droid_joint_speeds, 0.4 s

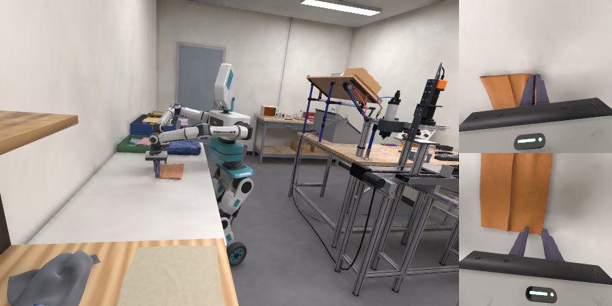R joints 105 31 -122 87 -66 67 -20, 486 -159 845, -10 10 -99, 91 -39 -13, 36. L joints 94 4 -116 47 -63 75 105, 578 55 836, -7 -7 -99, 92 -38 -4, 5. Torso joints 330. Base. Camera 953 1465 1455, -52 -80 -29, -85 52 9

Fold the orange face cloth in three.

[-0.02, -0.03, 0.00, -0.03, 0.00, 0.01, 0.00, 0.72, 0.00, 0.00, 0.00, 0.00, 0.00, 0.00, 0.00, 0.95, 0.000, 0.000, 0.000, 0.000]
